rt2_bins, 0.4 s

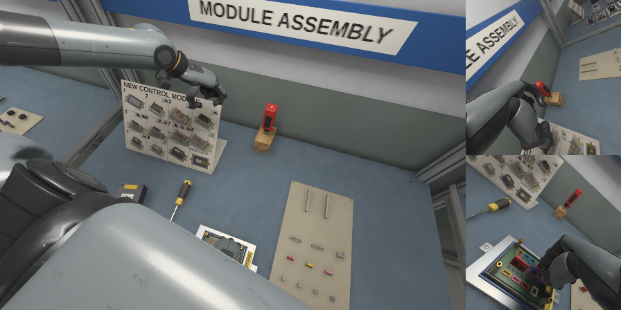R 183 105 938, 0 0 -100, 99 16 0, 0, tips 16 39 123, 24 53 125, 6 54 124, -13 42 56. L 487 329 1193, 0 0 -100, -76 65 0, 16, tips 18 -24 108, 26 -69 109, 6 -44 75, -13 -40 67. Base. Head 29 56. Camera 113 35 1619, 49 27 -83, 48 -88 0

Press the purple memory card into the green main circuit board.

0 130 128 122 131 120 124 255 128 128 128 128 128 128 128 128 128 128 128 128 128 128 128 128 128 128 211 128 128 128 128 128 128 128 128 128 128 128 128 128 128 128 128 128
